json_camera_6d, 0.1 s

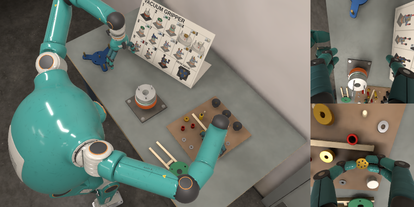R 250 195 1360, 1 50 86, 68 63 -38, 21, tips 0 -21 129, 12 15 130, -12 18 130. L -156 -213 1420, 1 51 86, 76 -56 32, 116, tips 0 67 145, 12 -66 147, -12 -66 146. Base. Camera 1284, 0 -51 -86
{"right": {"position": [0.250, 0.195, 1.360], "rotation": [0.732, -0.592, 0.336, 0.681, 0.629, -0.376], "gripper": 0.021, "thumb": [0.000, -0.021, 0.129], "index": [0.012, 0.015, 0.130], "middle": [-0.012, 0.018, 0.130]}, "left": {"position": [-0.156, -0.213, 1.420], "rotation": [-0.644, -0.656, 0.393, 0.765, -0.558, 0.322], "gripper": 0.116, "thumb": [0.000, 0.067, 0.145], "index": [0.012, -0.066, 0.147], "middle": [-0.012, -0.066, 0.146]}, "base": [0.000, 0.000, 0.000]}

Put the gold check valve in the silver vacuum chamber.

{"right": {"position": [0.249, 0.191, 1.353], "rotation": [0.732, -0.592, 0.336, 0.681, 0.629, -0.376], "gripper": 0.017, "thumb": [0.000, -0.019, 0.128], "index": [0.012, 0.014, 0.130], "middle": [-0.012, 0.016, 0.129]}, "left": {"position": [-0.156, -0.213, 1.420], "rotation": [-0.645, -0.656, 0.393, 0.765, -0.558, 0.322], "gripper": 0.116, "thumb": [0.000, 0.067, 0.145], "index": [0.012, -0.066, 0.147], "middle": [-0.012, -0.066, 0.147]}, "base": [0.000, 0.000, 0.000]}
